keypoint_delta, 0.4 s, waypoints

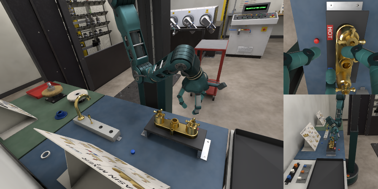R 178 386 468, 0 100 -1, -87 -1 -49, 42, tips 0 -28 152, 25 15 153, -26 15 152. Base. Camera 568, -6 54 84, 99 10 0

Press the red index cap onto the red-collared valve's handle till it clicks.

R499590556481500523519501482t500500501i500500500m501500500 B500500500
